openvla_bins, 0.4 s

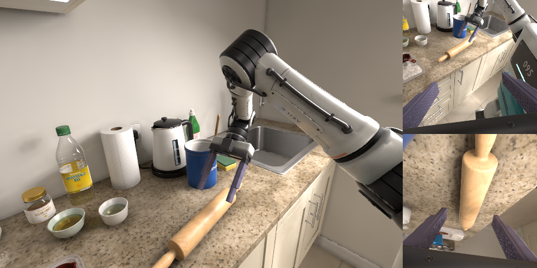R 40 171 594, -39 88 -26, 80 18 -57, 91. L 28 162 -11, 11 20 97, 95 -29 -5, 128. Camera 464, -4 -93 -35

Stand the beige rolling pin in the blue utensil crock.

121 155 127 128 128 128 181 128 128 128 128 128 128 255
